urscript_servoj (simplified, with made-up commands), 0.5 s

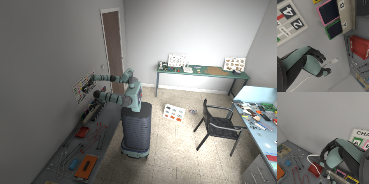R joints 112 9 -48 53 98 -76 98, 514 251 1285, -21 69 -70, 98 19 -11, 0, tips 14 34 90, 16 45 91, 5 38 54. L joints 113 36 -126 108 101 -129 118, 505 256 1020, 1 95 -31, -100 1 0, 29, tips 13 -19 104, 18 -60 105, 4 -60 105. Torso joints 275. Base. Camera -353 1381 2147, 18 -81 -55, -98 -21 -1
right: servoj([1.9478, 0.1503, -0.8416, 0.9195, 1.7088, -1.3211, 1.7084])
right: rq_move(255)
right: set_thumb([0.014, 0.034, 0.090])
right: set_index([0.016, 0.045, 0.091])
right: set_middle([0.005, 0.038, 0.054])
left: servoj([1.9647, 0.6234, -2.1959, 1.8778, 1.7564, -2.2579, 2.0623])
left: rq_move(165)
left: set_thumb([0.013, -0.019, 0.104])
left: set_index([0.018, -0.060, 0.105])
left: set_middle([0.004, -0.060, 0.105])
set_torso([0.275])
set_base([0.000, 0.000, 0.0000])

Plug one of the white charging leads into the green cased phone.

right: servoj([1.9475, 0.1502, -0.8413, 0.9186, 1.7090, -1.3208, 1.7073])
right: set_thumb([0.015, 0.039, 0.089])
right: set_index([0.017, 0.042, 0.090])
left: servoj([2.0447, 0.6177, -2.1694, 1.8862, 1.8328, -2.2694, 2.0272])
left: set_thumb([0.013, -0.018, 0.104])
left: set_middle([0.003, -0.060, 0.105])
set_base([0.000, 0.000, -0.0002])
